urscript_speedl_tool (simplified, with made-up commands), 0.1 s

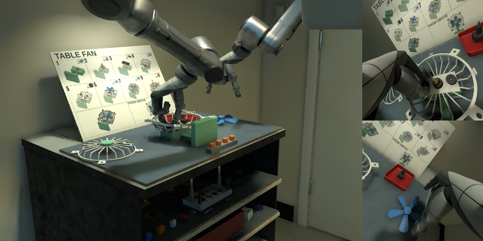R 137 233 1296, 0 100 0, -73 0 68, 73, tips 9 -10 133, 16 112 134, 7 47 80, -11 44 71. L -44 285 1096, -1 100 0, 92 1 -38, 7, tips 16 -33 134, 17 -64 135, 7 -48 76, -11 -43 67. Camera 346, 0 25 97, 100 2 0

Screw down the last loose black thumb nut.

right: speedl(in_tool([0.001, 0.001, 0.000, 0.00, 0.00, 0.00]), a=5)
right: rq_move(74)
right: set_thumb([0.000, 0.000, 0.000])
right: set_index([0.000, 0.000, 0.000])
right: set_middle([0.000, 0.000, 0.000])
right: set_ring([0.000, 0.000, 0.000])
left: speedl(in_tool([0.003, -0.002, 0.001, 0.01, 0.00, 2.21]), a=5)
left: rq_move(255)
left: set_thumb([0.000, 0.000, 0.000])
left: set_index([0.000, 0.000, 0.000])
left: set_middle([0.000, -0.002, -0.016])
left: set_ring([0.000, -0.005, -0.018])
